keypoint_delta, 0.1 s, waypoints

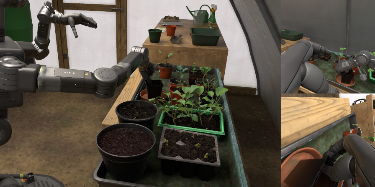R 62 540 1331, 48 88 1, -20 10 97, 0, tips 15 38 124, 24 52 125, 6 50 125, -10 43 56, -22 42 51. L -274 270 1368, 65 60 -47, -75 41 -52, 96, tips 15 12 123, 21 -106 124, 4 -106 125, -13 -107 122, -28 -104 102. Camera 617, 1 41 91, 100 -2 0

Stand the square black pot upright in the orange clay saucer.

R500501501501500493500501502t500499500i500502500m500502500r501499500l501499500 L500500500
